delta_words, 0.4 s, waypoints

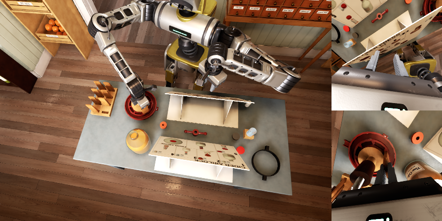R -188 943 423, 0 100 0, 58 0 -81, 8. L 142 741 422, 1 100 0, -61 1 79, 40. Base. Camera 1922, -6 92 38, 100 7 0

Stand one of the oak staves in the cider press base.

R left 1 down 8 tipaway 0 close 8 L left 1 B500500500
